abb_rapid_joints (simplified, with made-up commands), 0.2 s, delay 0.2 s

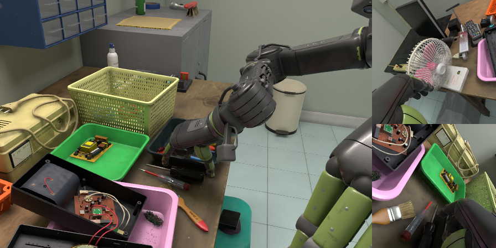R joints 31 64 -40 119 25 -107 79, 408 -424 34, -15 -22 -96, 66 -75 6, 61, tips 15 -5 125, 15 98 125, 7 44 74, -10 40 66, -22 39 59. L joints 107 12 -89 92 -110 88 -99, 511 -37 243, 0 0 -100, -100 0 0, 96, tips 15 12 123, 21 -106 124, 4 -106 125, -13 -107 122, -28 -104 102. Torso joints 305. Camera 715 37 437, -48 -74 -47, -85 53 4
T_ROB_R: MoveAbsJ [30.8,64.0,-40.1,119.0,25.1,-106.9,78.9], v10, fine, tool0;
T_ROB_R: g_MoveTo 61.1;
T_ROB_R: Set_thumb [15.0,-5.1,124.6];
T_ROB_R: Set_index [15.3,98.2,125.5];
T_ROB_R: Set_middle [6.5,43.8,74.3];
T_ROB_R: Set_ring [-10.1,40.1,66.1];
T_ROB_R: Set_little [-21.6,39.0,59.3];
T_ROB_L: MoveAbsJ [107.0,11.8,-89.1,92.3,-109.7,87.6,-99.3], v10, fine, tool0;
T_ROB_L: g_MoveTo 96.0;
T_ROB_L: Set_thumb [15.0,12.0,123.1];
T_ROB_L: Set_index [21.1,-105.6,124.2];
T_ROB_L: Set_middle [4.0,-106.2,125.3];
T_ROB_L: Set_ring [-12.6,-106.9,121.5];
T_ROB_L: Set_little [-28.2,-104.4,102.2];
Set_torso [305.1];

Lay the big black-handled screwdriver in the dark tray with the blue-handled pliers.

T_ROB_R: MoveAbsJ [29.8,63.0,-41.2,117.6,23.5,-106.2,79.1], v30, fine, tool0;
T_ROB_R: g_MoveTo 60.8;
T_ROB_R: Set_thumb [15.0,-5.0,124.7];
T_ROB_R: Set_index [15.4,98.1,126.0];
T_ROB_R: Set_middle [6.5,43.9,74.3];
T_ROB_R: Set_ring [-10.1,40.0,65.7];
T_ROB_R: Set_little [-21.4,38.9,59.3];
